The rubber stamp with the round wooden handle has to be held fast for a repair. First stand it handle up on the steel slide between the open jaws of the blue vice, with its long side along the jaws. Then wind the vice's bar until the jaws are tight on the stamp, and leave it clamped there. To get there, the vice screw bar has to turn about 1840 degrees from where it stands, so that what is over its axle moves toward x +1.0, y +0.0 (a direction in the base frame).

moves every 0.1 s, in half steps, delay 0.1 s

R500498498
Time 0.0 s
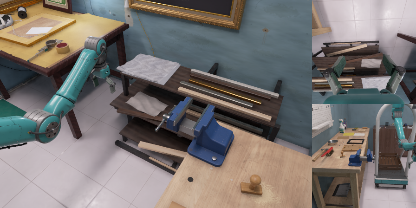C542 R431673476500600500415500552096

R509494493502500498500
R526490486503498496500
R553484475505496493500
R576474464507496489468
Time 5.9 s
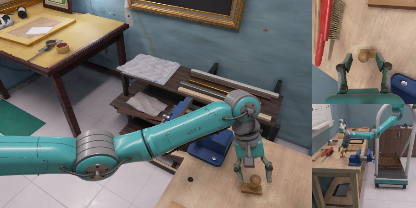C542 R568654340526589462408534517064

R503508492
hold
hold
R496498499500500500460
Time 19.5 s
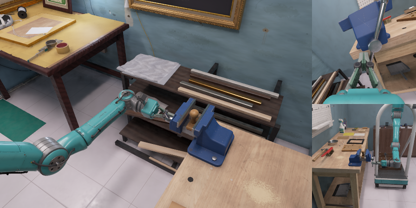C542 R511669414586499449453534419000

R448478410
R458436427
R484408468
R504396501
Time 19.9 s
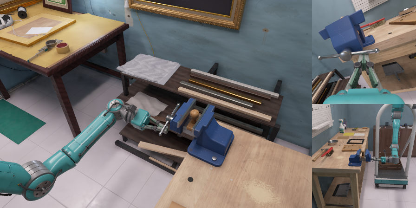C542 R503664400587500450453533418000

R525412539
R541444565
R549488578
R549516580
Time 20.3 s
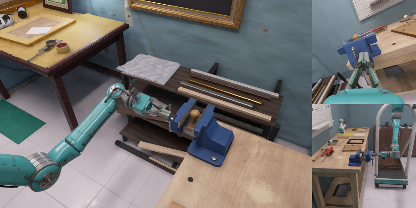C542 R507648406585500448451533420000

R531526548
hold
hold
hold
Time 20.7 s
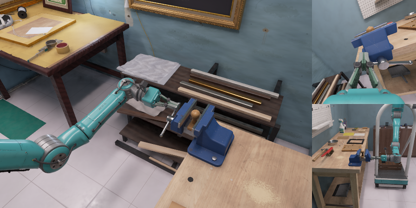C542 R514651417586499448452534419000

R498500498
hold
R502522502
R507564509
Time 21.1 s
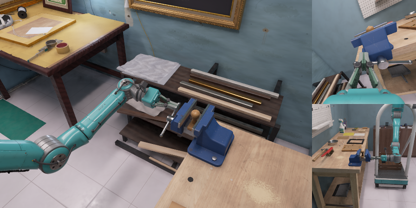C542 R514652417586500449452534419000

R502594498
R484602470
R466576440
R453536417
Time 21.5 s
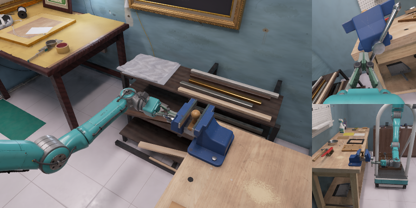C542 R514667416586499449452534419000

R450496410
R453456415
R472416453
R494398487500502500500
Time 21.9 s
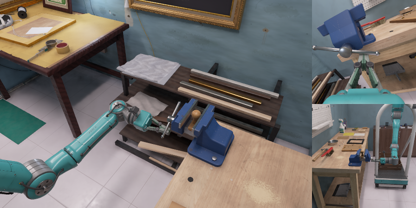C542 R504665399587501450453533419000

R515398520
R535418554
R548464574
R553502584
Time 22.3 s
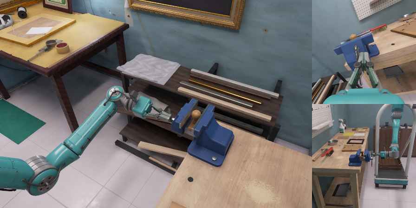C542 R507649403586501449451533419000

R544542575
R528580547
R505596509
R484602474
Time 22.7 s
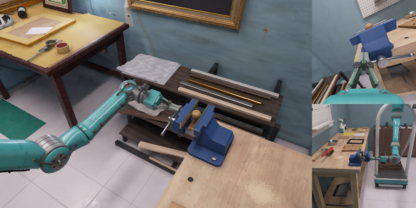C542 R516656417585499448451534420000

R466580442
R451542418
R448500410
R451460416
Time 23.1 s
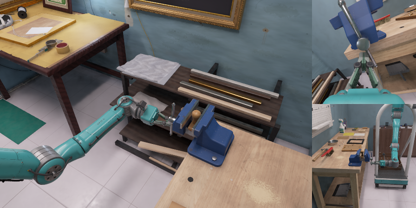C542 R511670408587500450453534418000

R471420449
R491400481
R514400516
R535420552
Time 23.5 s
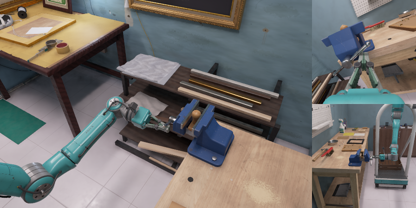C542 R505657397586501450452533419000

R546464575
R551500584
R546536575
R528564547
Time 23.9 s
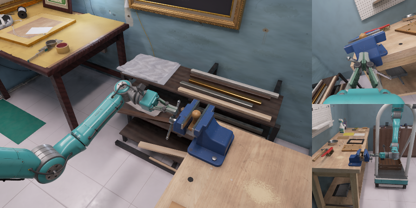C542 R514649411586500448451533419000

R513570523
R503564506
R497548494
R495528493
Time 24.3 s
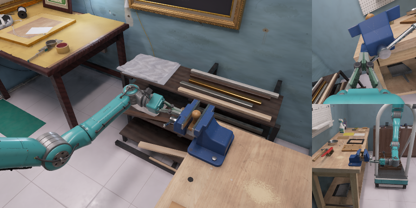C542 R518661418586500449452533419000

R495514493
hold
R498502498
hold
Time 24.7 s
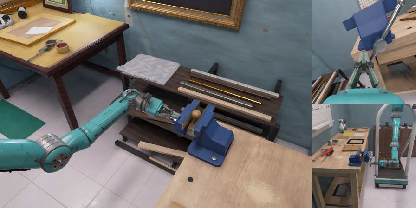C542 R518665417586500449452533419000

hold
R498500496
R497504494
R495506493
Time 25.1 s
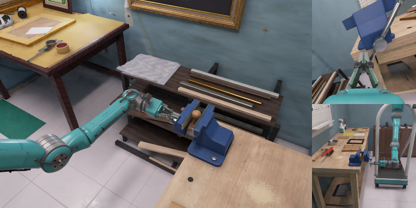C542 R518666417586500449452534419000

R495508491
R495508491
R495508491
R495508491
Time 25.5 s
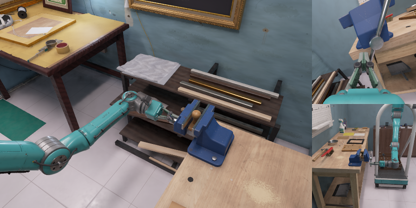C542 R517668415586500449452534419000

R495508491
R494510489
R494512489
R492512487
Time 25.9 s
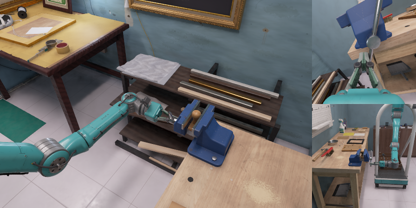C542 R516669414586500449452534419000

R492514485
R492516483
R489516481
R489518479
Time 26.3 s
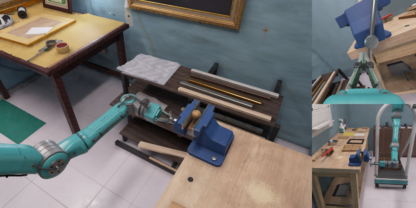C542 R516669413587499450454535418000

R487520476
R500496498500500500500
R500496500
hold
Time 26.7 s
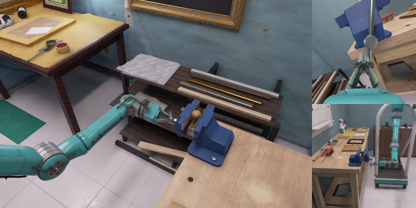C542 R516669414587499452455535418000

hold
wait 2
R496498502498504502500
R493496511499508504500
R476496519
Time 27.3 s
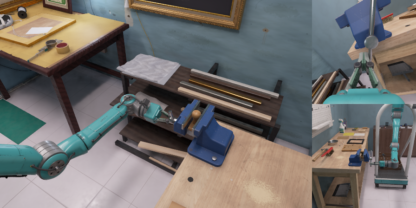C542 R516669414587499450454535418000

R459496527500502502540
R446496533500500502540
R438496536500500500540
R442496534500500500540
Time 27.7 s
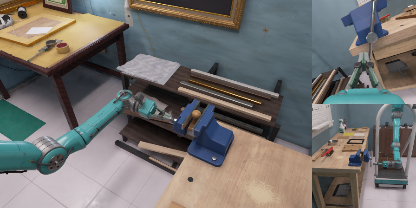C542 R508669420586501448451533419000

R450496531500500500540
R462496521500502500540
R477498511500502500540
R488498504500500500540
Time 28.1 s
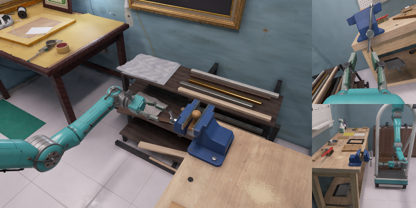C542 R497669426586501448451533419051

R496496501500500500529
hold
hold
hold
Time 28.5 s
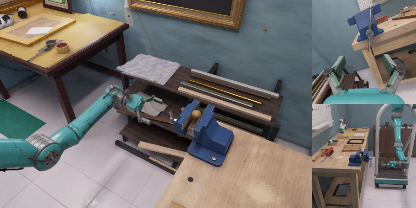C542 R496668427585501448451533419096

R500498498
hold
hold
hold
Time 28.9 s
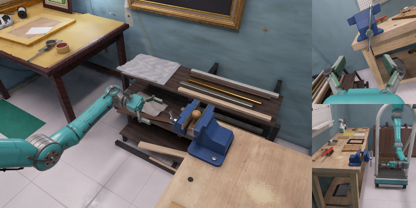C542 R496669427585501448451533420096

hold
hold
hold
hold
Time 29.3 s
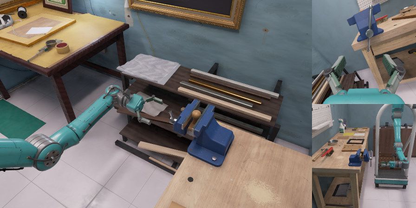C542 R496669427585501448451533420096

done
